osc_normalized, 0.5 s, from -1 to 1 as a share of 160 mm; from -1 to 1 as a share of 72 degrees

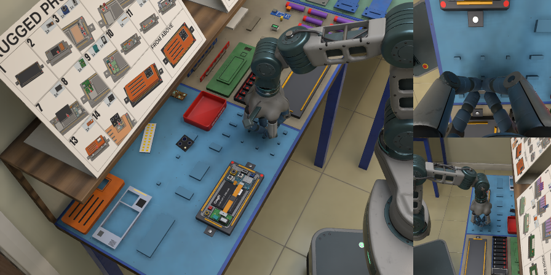R 431 -215 39, 0 -1 -100, 33 -94 1, 13, tips 0 -13 155, 13 0 155, 0 18 158, -19 0 158. Base. Camera 434 551 1061, 12 -58 -81, -99 -10 -8

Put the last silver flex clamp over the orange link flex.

[0.097, 0.100, 0.034, 0.226, -0.146, -0.179, 1.00, 0.000, 0.000, 0.000, 0.000, 0.000, 0.000, 0.000, 0.000, 0.000, 0.000, 0.000, 0.000, 0.000, 0.000, 0.000]
